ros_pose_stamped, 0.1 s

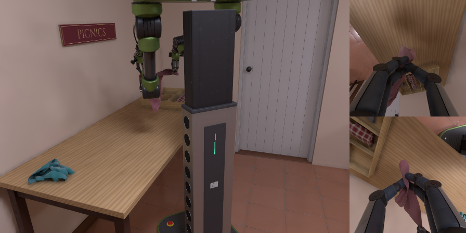R 560 -102 390, 17 6 -98, -98 12 -16, 0, tips 0 -9 145, 12 3 146, -12 2 148. L 560 132 389, 17 -14 -98, 89 44 9, 0, tips 0 1 145, 12 -6 147, -12 -1 147. Base. Camera -1186 632 726, 87 -36 -34, -40 -92 -3
right_pose: {position: {x: 0.5604, y: -0.1022, z: 0.3896}, orientation: {x: -0.664, y: 0.742, z: -0.035, w: 0.084}}
right_gripper: {position: 0.0000}
right_thumb: {thumb_x: 0.0000, thumb_y: -0.0088, thumb_z: 0.1446}
right_index: {index_x: 0.0115, index_y: 0.0029, index_z: 0.1463}
right_middle: {middle_x: -0.0115, middle_y: 0.0023, middle_z: 0.1477}
left_pose: {position: {x: 0.5596, y: 0.1320, z: 0.3893}, orientation: {x: 0.528, y: 0.842, z: -0.013, w: 0.110}}
left_gripper: {position: 0.0000}
left_thumb: {thumb_x: 0.0000, thumb_y: 0.0011, thumb_z: 0.1448}
left_index: {index_x: 0.0115, index_y: -0.0058, index_z: 0.1475}
left_middle: {middle_x: -0.0115, middle_y: -0.0005, middle_z: 0.1469}
base: {forward: 0.0000, left: 0.0000, turn_left: 0.000}

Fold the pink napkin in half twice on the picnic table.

right_pose: {position: {x: 0.5615, y: -0.1041, z: 0.3878}, orientation: {x: -0.663, y: 0.743, z: -0.035, w: 0.084}}
right_thumb: {thumb_x: 0.0000, thumb_y: 0.0093, thumb_z: 0.1350}
right_index: {index_x: 0.0115, index_y: -0.0117, index_z: 0.1385}
right_middle: {middle_x: -0.0115, middle_y: -0.0145, middle_z: 0.1386}
left_pose: {position: {x: 0.5604, y: 0.1316, z: 0.3879}, orientation: {x: 0.528, y: 0.842, z: -0.012, w: 0.109}}
left_thumb: {thumb_x: 0.0000, thumb_y: -0.0173, thumb_z: 0.1346}
left_index: {index_x: 0.0115, index_y: 0.0097, index_z: 0.1390}
left_middle: {middle_x: -0.0115, middle_y: 0.0153, middle_z: 0.1385}
base: {forward: -0.0069, left: 0.0136, turn_left: -0.021}
